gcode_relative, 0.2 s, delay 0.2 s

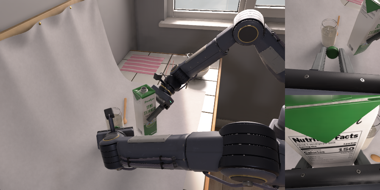R 645 -60 143, 52 66 -54, 79 -62 1, 67. L 689 113 203, 38 -78 -50, -90 -44 0, 26. Camera 393 630 769, 28 -76 -58, -95 -31 -5

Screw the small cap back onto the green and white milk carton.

T1 G91 G1 X-36.9 Y30.3 Z0.7 A-0.2 B-0.1 C4.9 S55.1
T2 G91 G1 X-31.8 Y-14.4 Z30.7 A10.2 B4.2 C-0.5 S13.1
